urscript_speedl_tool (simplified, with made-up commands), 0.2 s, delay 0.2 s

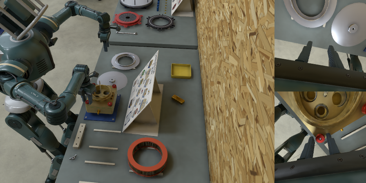R -286 1079 1080, 0 100 0, 88 0 -47, 32. L -212 1037 1526, 0 100 0, -11 0 -99, 43. Base. Camera 2019, -1 68 73, 100 1 0

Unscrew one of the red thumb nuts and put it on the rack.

right: speedl(in_tool([-0.001, -0.002, 0.003, 0.00, 0.00, 0.51]), a=5)
right: rq_move(180)
left: speedl(in_tool([0.000, 0.000, 0.000, 0.00, 0.00, 0.00]), a=5)
left: rq_move(155)
set_base([0.000, 0.000, 0.00])
